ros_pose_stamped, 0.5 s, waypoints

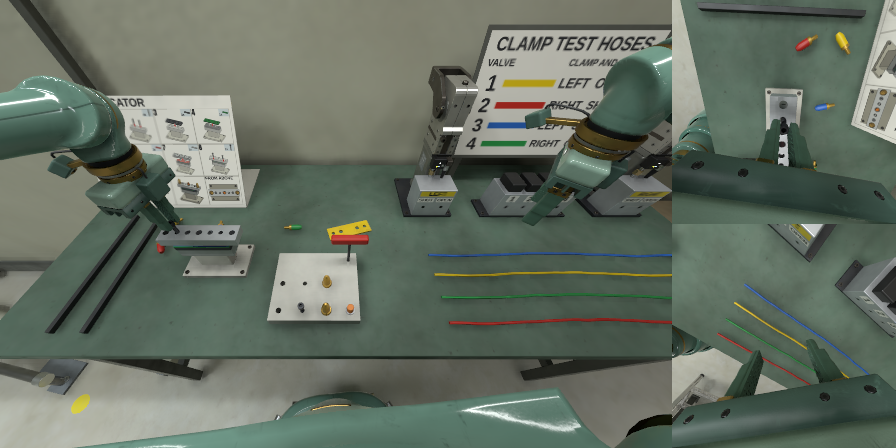R 401 -404 201, 0 -1 -100, 69 -72 0, 61. L 471 300 158, 0 1 -100, 96 -28 -1, 12. Base. Camera 150 -7 500, 63 -6 -77, -9 -100 0
right_pose: {position: {x: 0.4015, y: -0.4039, z: 0.2009}, orientation: {x: 0.928, y: 0.373, z: -0.002, w: 0.003}}
right_gripper: {position: 0.0609}
left_pose: {position: {x: 0.4708, y: 0.2997, z: 0.1581}, orientation: {x: -0.801, y: -0.599, z: 0.000, w: 0.003}}
left_gripper: {position: 0.0122}
base: {forward: 0.0000, left: 0.0000, turn_left: 0.000}

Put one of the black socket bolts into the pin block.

right_pose: {position: {x: 0.4014, y: -0.4041, z: 0.2009}, orientation: {x: 0.928, y: 0.373, z: -0.002, w: 0.002}}
left_pose: {position: {x: 0.4708, y: 0.2999, z: 0.1474}, orientation: {x: -0.801, y: -0.599, z: -0.001, w: 0.003}}
left_gripper: {position: 0.0000}
base: {forward: -0.0001, left: -0.0001, turn_left: 0.000}
